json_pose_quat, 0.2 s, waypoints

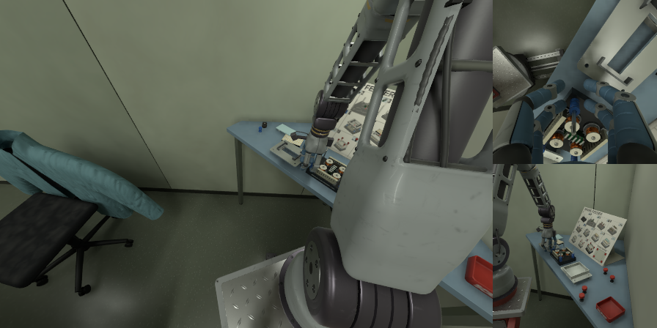R 666 -207 47, -1 1 -100, 86 -51 -2, 27, tips 18 -22 147, 18 21 146, -18 22 147, -18 -22 147. Base. Camera 307 166 527, 66 -21 -73, -30 -95 0
{"arm": {"position": [0.666, -0.207, 0.047], "rotation": [0.006, -0.868, -0.497, 0.005], "gripper": 0.027, "thumb": [0.018, -0.022, 0.147], "index": [0.018, 0.021, 0.146], "middle": [-0.018, 0.022, 0.147], "ring": [-0.018, -0.022, 0.147]}, "base": [0.000, 0.000, 0.000]}

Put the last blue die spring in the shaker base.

{"arm": {"position": [0.665, -0.206, 0.059], "rotation": [0.009, -0.868, -0.497, 0.008], "thumb": [0.018, -0.022, 0.146], "index": [0.018, 0.022, 0.146]}, "base": [-0.001, 0.000, 0.000]}
